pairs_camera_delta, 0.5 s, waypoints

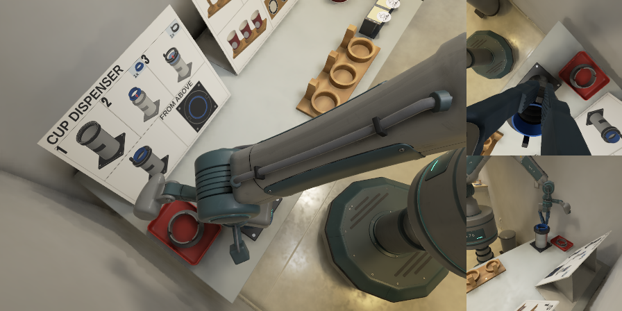R 11 126 575, 7 35 93, -98 -13 13, 10. Base. Camera 755, -7 -35 -93

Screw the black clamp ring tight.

position x=-24 y=-12 z=+5 rotation rx=+1.5 ry=+8.7 rz=+23.8 grip=-10
